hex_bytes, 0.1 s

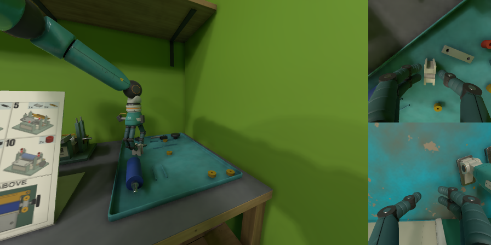R 99 700 -466, 0 100 0, -41 0 91, 33, tips 0 -26 146, 12 24 147, -12 24 147. L -205 200 507, 0 100 0, 25 0 97, 32, tips 0 26 146, 12 -24 146, -12 -24 147. Base. Head 46 11. Camera 1047, 0 19 98, 100 0 0

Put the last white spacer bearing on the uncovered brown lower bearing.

800800800800800800BC9800800800800800800800800800800800800800800800CB68007BF80080083480E800841801800800800800800
